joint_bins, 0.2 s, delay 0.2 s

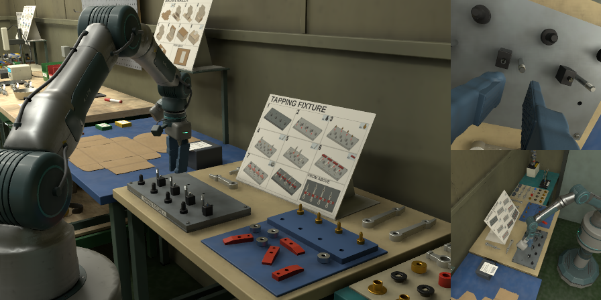R joints -35 51 71 5 55 38, 592 409 88, 1 9 -100, 10 99 9, 24. Torso joints 225. Base. Camera -197 -820 560, 60 75 -28, 78 -63 -3

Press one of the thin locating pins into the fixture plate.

143 126 133 130 126 111 67 128 128 128 128
